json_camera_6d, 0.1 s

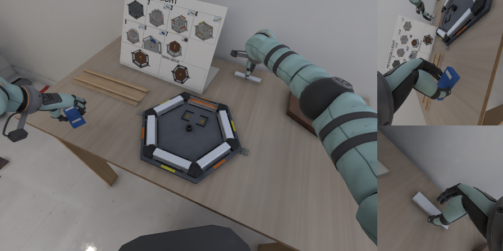R 258 -227 754, -2 59 81, 45 -72 53, 42, tips 12 12 105, 17 67 105, 4 67 105. L -341 -31 519, -21 38 90, -76 52 -39, 31, tips 12 -17 104, 18 -61 105, 3 -62 105. Base. Head -8 46. Camera 497, 2 -59 -81
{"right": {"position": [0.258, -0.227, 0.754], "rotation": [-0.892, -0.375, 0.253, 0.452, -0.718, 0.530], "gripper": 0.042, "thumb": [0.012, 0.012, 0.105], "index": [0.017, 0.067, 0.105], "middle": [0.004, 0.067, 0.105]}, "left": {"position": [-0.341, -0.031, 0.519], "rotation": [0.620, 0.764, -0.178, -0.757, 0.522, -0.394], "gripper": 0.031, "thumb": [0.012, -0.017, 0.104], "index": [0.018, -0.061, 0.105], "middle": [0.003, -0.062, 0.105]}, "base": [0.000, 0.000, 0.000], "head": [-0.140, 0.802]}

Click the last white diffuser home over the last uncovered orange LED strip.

{"right": {"position": [0.257, -0.225, 0.753], "rotation": [-0.892, -0.375, 0.253, 0.452, -0.718, 0.530], "gripper": 0.042, "thumb": [0.012, 0.012, 0.105], "index": [0.017, 0.067, 0.105], "middle": [0.004, 0.066, 0.105]}, "left": {"position": [-0.341, -0.031, 0.519], "rotation": [0.620, 0.764, -0.178, -0.757, 0.522, -0.394], "gripper": 0.016, "thumb": [0.014, -0.031, 0.101], "index": [0.018, -0.051, 0.103], "middle": [0.003, -0.057, 0.104]}, "base": [0.000, 0.000, 0.000], "head": [-0.140, 0.802]}
